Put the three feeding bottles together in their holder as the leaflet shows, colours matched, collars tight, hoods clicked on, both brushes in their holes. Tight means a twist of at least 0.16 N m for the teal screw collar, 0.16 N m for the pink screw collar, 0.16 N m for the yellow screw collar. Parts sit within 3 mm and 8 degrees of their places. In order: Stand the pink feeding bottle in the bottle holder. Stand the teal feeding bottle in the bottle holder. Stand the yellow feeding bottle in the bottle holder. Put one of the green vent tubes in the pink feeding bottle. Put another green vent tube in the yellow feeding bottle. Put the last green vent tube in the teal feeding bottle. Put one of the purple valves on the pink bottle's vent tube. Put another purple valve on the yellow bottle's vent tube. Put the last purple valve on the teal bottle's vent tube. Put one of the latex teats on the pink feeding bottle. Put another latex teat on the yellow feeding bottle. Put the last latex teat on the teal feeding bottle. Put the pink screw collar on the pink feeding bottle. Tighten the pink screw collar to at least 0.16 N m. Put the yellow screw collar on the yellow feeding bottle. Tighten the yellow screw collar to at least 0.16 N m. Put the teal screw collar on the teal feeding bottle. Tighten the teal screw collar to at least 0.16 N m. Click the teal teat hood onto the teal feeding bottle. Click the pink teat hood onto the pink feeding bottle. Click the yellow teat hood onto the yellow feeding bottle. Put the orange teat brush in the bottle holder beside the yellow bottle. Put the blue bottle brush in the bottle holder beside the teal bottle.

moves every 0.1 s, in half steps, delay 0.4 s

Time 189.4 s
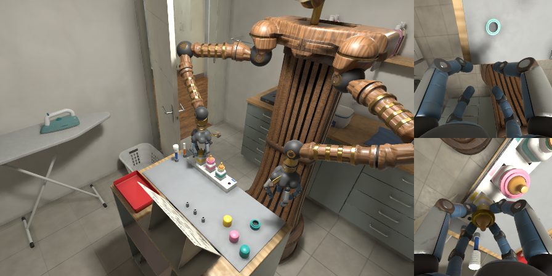C535 R495729545500600500419500441044t500468678i532500678m500532678r469500678e470590620 L593713443500600500401500511065t500542679i542500679m500458679r458500679e678603395

R502500501499602502500
R502500501499602502500
R502500501499600502500
R502500501500600500500e535574538
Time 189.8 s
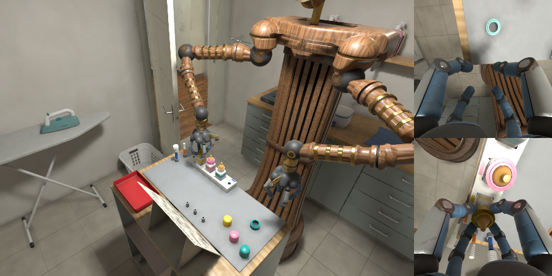C535 R495729545500600500402500480044t500469678i532500678m500532678r469500678e472597626 L593713443500600500401500511065t500542679i542500679m500458679r458500679e678603395

R502500501500600500500
R502500501499600502500
R502500501499600502500e544576526
R502500501499602502500
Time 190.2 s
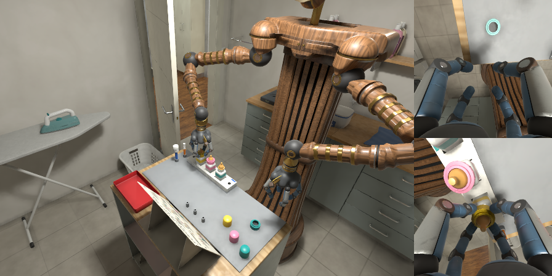C535 R495729545500600500417500555044t500469678i532500678m500532678r469500678e479612637 L593713443500600500401500511065t500542679i542500679m500458679r458500679e678604395

R502500501501602503500
R502500501502600501500e550576510
R502500501500600500500
R502500501499600502500e559578502
